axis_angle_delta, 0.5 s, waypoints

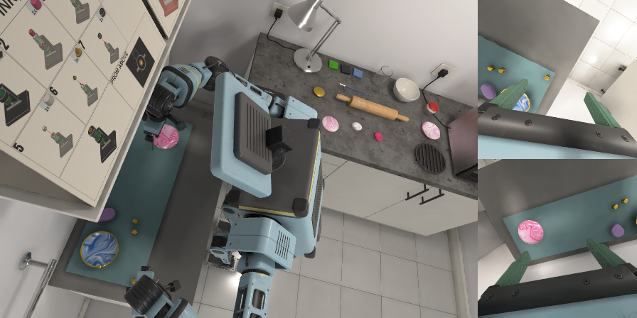R 498 -12 257, 0 0 -100, 0 100 0, 110. L 357 466 160, 7 -8 -99, -27 96 -9, 110. Camera 313 527 1250, -10 -48 -87, -94 -25 24

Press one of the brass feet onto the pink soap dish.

right position: 0.0 0.0 -0.1; rotation: -0.34 0.91 -0.22 0.1
left position: 1.6 -0.9 -4.7; rotation: -0.16 0.24 -0.96 6.3
